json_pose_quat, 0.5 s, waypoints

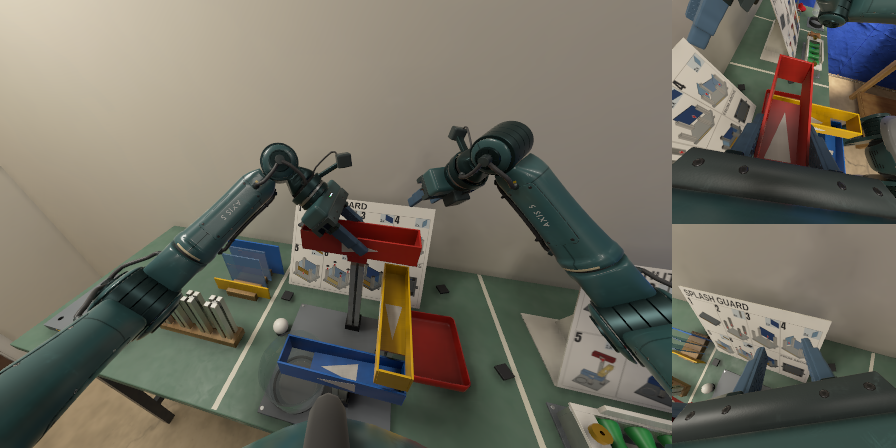R 575 -224 342, 62 16 -77, 24 -97 0, 48. L 459 -66 323, -19 -72 -66, -97 26 0, 54. Base. Camera 117 -3 605, 81 -2 -58, -3 -100 0
{"right": {"position": [0.575, -0.224, 0.342], "rotation": [0.041, -0.933, -0.116, -0.339], "gripper": 0.048}, "left": {"position": [0.459, -0.066, 0.323], "rotation": [0.326, 0.557, -0.723, 0.249], "gripper": 0.054}, "base": [0.000, 0.000, 0.000]}

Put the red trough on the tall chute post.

{"left": {"position": [0.462, -0.067, 0.288], "rotation": [0.325, 0.557, -0.722, 0.251], "gripper": 0.044}}
